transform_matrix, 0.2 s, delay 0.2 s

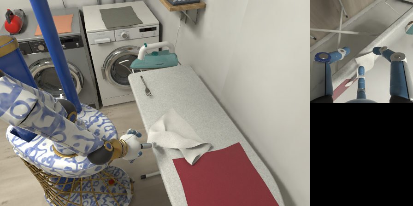R 348 102 888, 12 73 -67, 10 67 74, 64, tips 0 -40 146, 34 20 146, -34 20 147. Camera 620 -313 1578, -34 64 -69, 88 48 0
matrix: -0.988 0.099 0.118 0.348 0.154 0.666 0.730 0.102 -0.006 0.739 -0.674 0.888; gripper: 0.064; thumb: 0.000 -0.040 0.146; index: 0.034 0.020 0.146; middle: -0.034 0.020 0.147

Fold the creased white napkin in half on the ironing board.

matrix: -0.988 0.100 0.118 0.362 0.154 0.667 0.729 0.120 -0.006 0.738 -0.674 0.888; gripper: 0.050; thumb: 0.000 -0.032 0.146; index: 0.028 0.016 0.146; middle: -0.028 0.016 0.147
